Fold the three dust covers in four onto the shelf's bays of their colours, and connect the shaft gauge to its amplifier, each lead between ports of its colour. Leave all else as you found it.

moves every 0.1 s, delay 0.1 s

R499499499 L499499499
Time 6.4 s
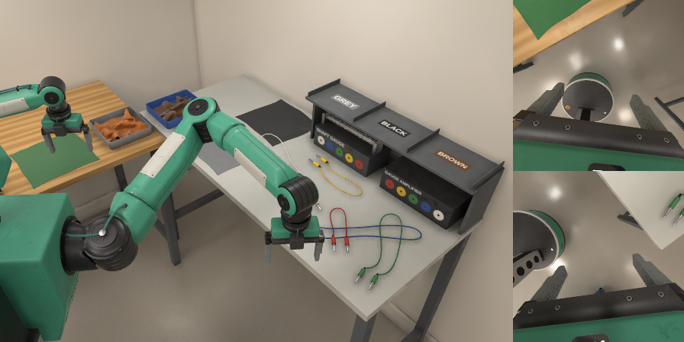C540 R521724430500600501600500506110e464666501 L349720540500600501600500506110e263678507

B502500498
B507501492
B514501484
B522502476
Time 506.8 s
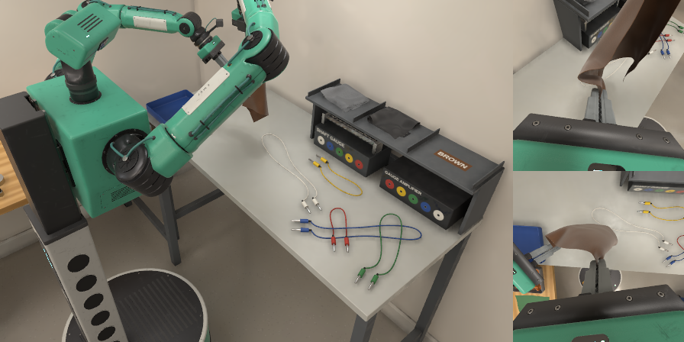C540 R495659595507599510582500443002e504617497 L477690620564573478467501406002e351651652

R500502490501481499500 L494491498503508507500
R500502490501481499500 L494491499504508508500
R500502490501482500500 L494491498504508508500
R501502490501482500500 L494490498503508508500
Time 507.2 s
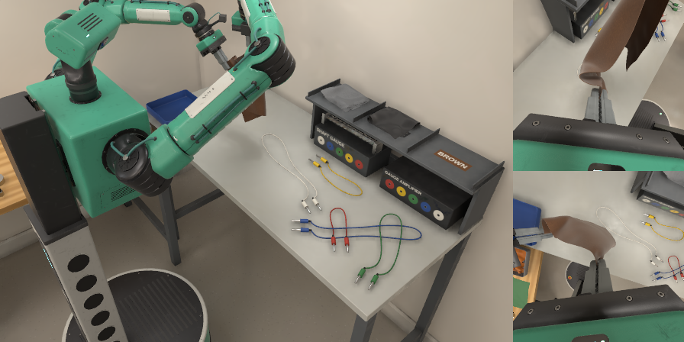C540 R495660591504599512594500467002e508620492 L475687619553581475455501410002e355648651

R501501491501481500500 L494489499504508508500
R500502491500481500500e506507495 L494488500505508508500
R500502492500482500500 L493486501506508508500
R499501493500482499500 L493485501506508507500
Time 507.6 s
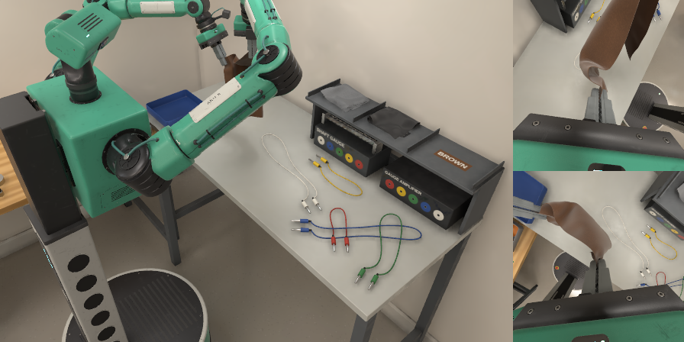C540 R495661588500599513600500494002e511623489 L472683620540588474445501416002e359645650

R500501493500481499500 L493484501507507507500
R500501492500481500500 L493485501507507508500e513484493
R500502492499482500500 L493484501507508508500e513484492
R500502493499482499500 L494484502507508507500e513486492
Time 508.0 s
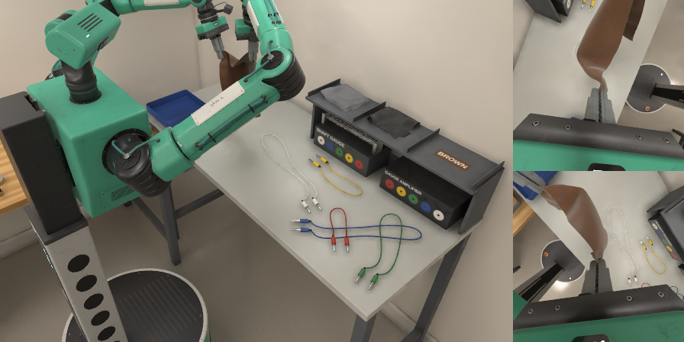C540 R495662585497599513598500521002e514626488 L470677621528594479436501423002e363639648

R500501493500481499500 L493484503507507507500
R500500493500481500500 L493484502507507508500
R500501493499482500500e503506500 L493484502506507507500
R501502493499484500500e502504501 L494486501506507507500
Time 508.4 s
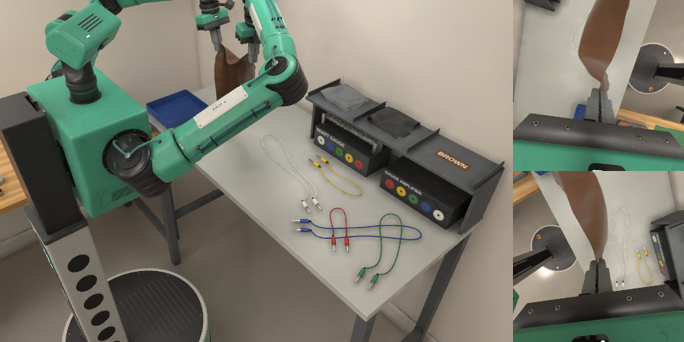C540 R496663583495599510588499547002e515629487 L467670622515598486428501430002e368633644

R500501495500488500500 L495489501505505505500
R499500496500492500500 L497492500503503503500
R499499498500496500500 L498496500502502502500
hold
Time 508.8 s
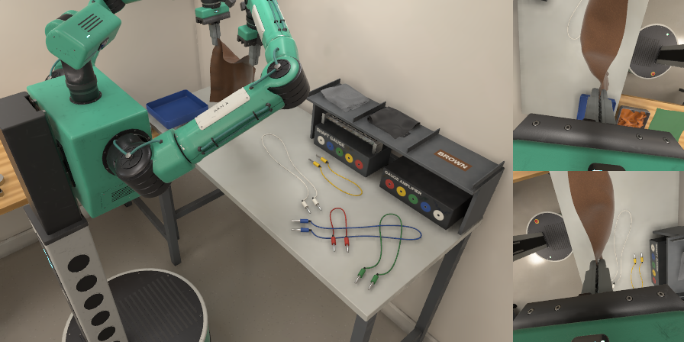C540 R496664581493599508578500563002e516630486 L465665623507599491423500436002e371629642

L499500499500500500500
hold
hold
hold
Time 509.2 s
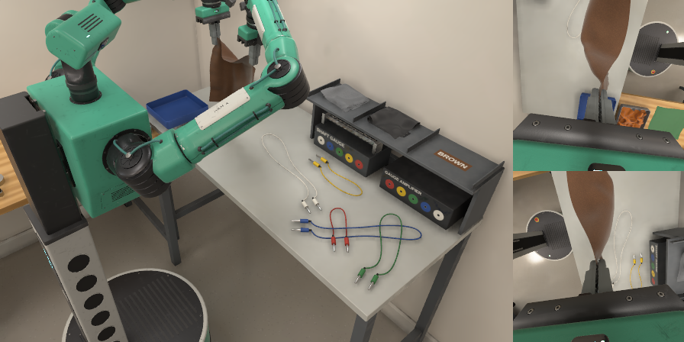C540 R496664581493599508577500563002e516630487 L465665623506599492423500436002e371629642

hold
R499499499
hold
hold
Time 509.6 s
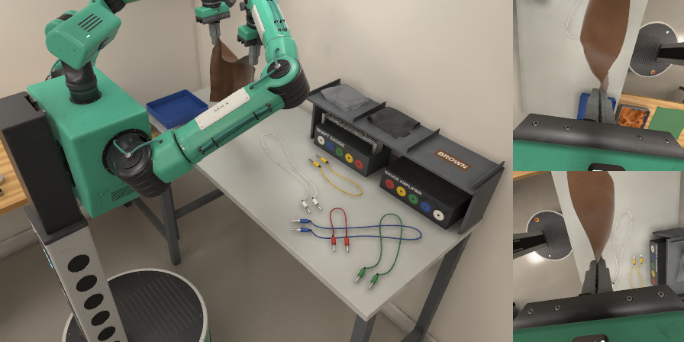C540 R496664581493599508577500563002e516630487 L465665623506599492423500436002e371629642

hold
R497501494500502499500 L501500497500503500500
R495504488500505499500 L503503495501506500500
R492507481499509500500 L506506492501510500500
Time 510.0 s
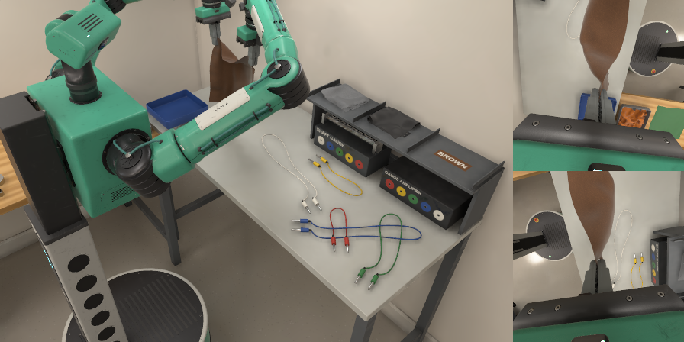C540 R495664580494599508579500562002e516630486 L465666623506599492421500438002e372629642

R489510475499513500500 L509509489501513500500
R487511471499515500500e504497478 L511511488501515501500e518503497
R486511470498517500500 L512512487501517501500
R485511471498517500500 L513511486502517500500
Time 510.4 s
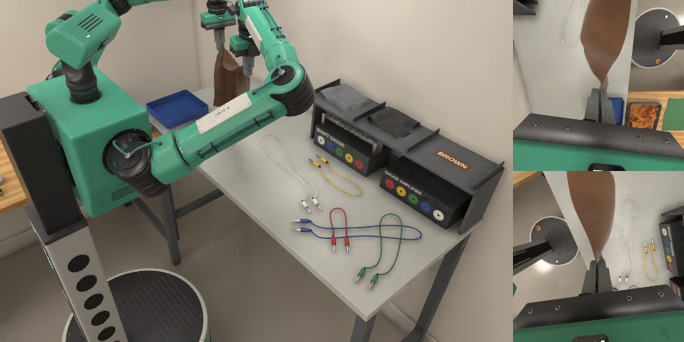C540 R491669570496600508589500545002e518630478 L470670619503600492411499455002e377631641

R483512472498517500500 L513512486502517500500
R483512473498517500500 L514512485501517500500
R483512474498517500500e499495484 L514512484501517500500
R483512475497517500500 L514512483501517500500
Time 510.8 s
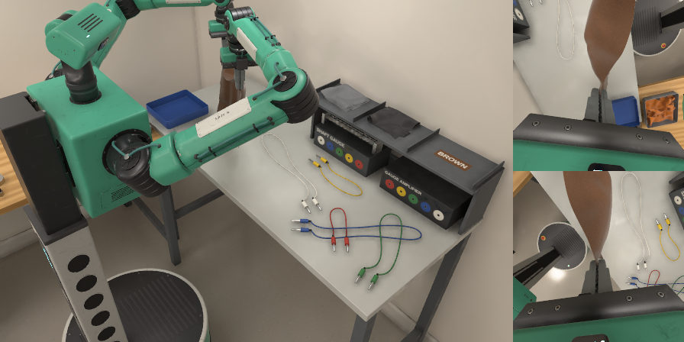C540 R485675558499600507598500521002e519629469 L476675613501600494402500479002e385633640

R482511476498517500500 L514512482502517500500e522504492
R482511478498517500500 L516512482501517499500e523503491
R484511479498517500500 L517512481501517499500
R487511482498517500500 L519511481501517499500
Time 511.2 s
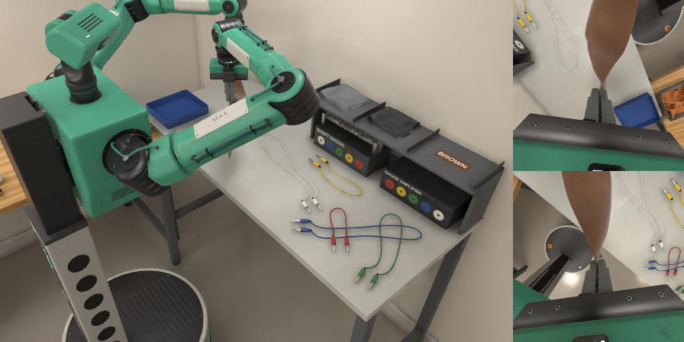C540 R478680549500600504600500496002e518626462 L483681606500600496400500504002e393635637

R489510484499517500500 L523510481500517499500
R491509487499517499500 L525510480500517499500
R493510488499516499500 L525510480500517498500e527508485
R493510489499517499500 L524510479500517498500e526507483
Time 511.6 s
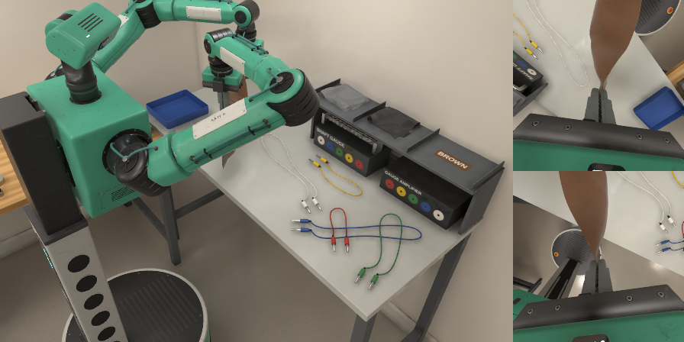C540 R474685542502600503596499472002e518624459 L493686598499600496404500528002e404638632

R493509491500517499500 L524509478499517498500e527509482
R494509492499517499500 L524509477499517498500e527511482
R495509493499517499500 L524509477499517498500e527511481
R495510494499517499500 L523510476499517499500e527511479
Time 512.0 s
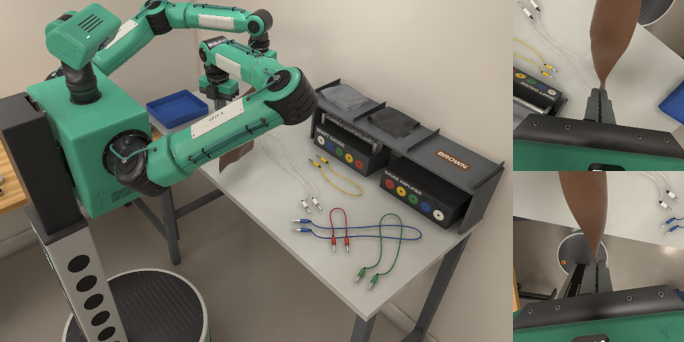C540 R472689538504600501586497449002e517622458 L504690588500600495414503551002e415641625

R495509494499517499500 L522509475499516499500e525511478
R495509495499517499500 L521509474499516498500e525510477
R496508496499515499500 L519508476500515498500
R497506498499511500500 L513506482500512499500
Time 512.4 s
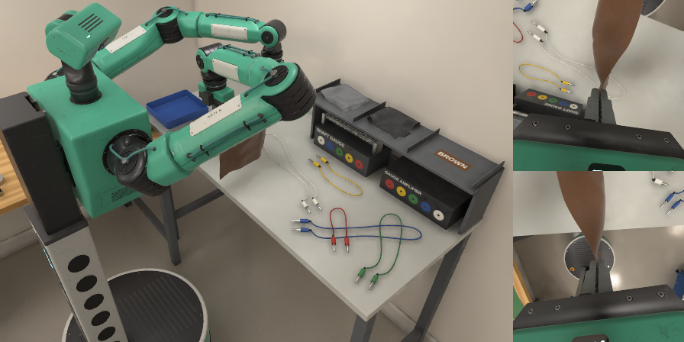C540 R471693536506600499571495429002e515620459 L514694578500600494429504570002e426645616

R497504499500507500500 L508504488499508499500
R498501500500504500500 L503501495
hold
R498499500 L498499500
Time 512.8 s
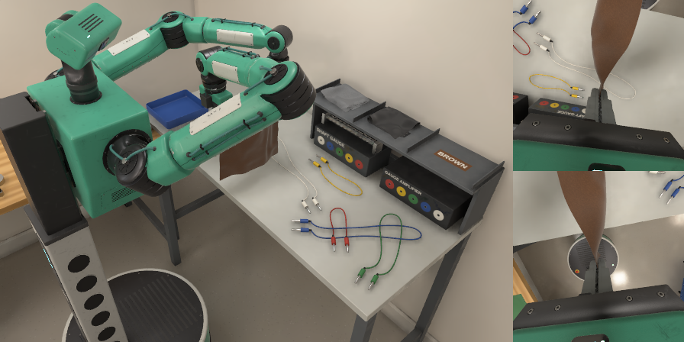C540 R471695536506600498564495423002e515620459 L518696574500600494436505577002e430648611

hold
hold
hold
R498499501 L497499501
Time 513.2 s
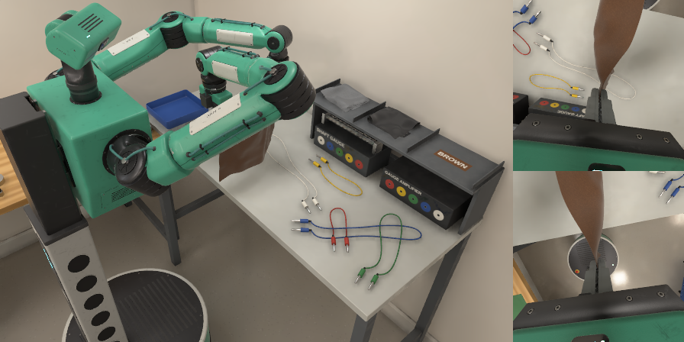C540 R471695536506600498564495423002e515620459 L518696573501600494436505577002e430648611

L497499502
hold
R498499501
hold
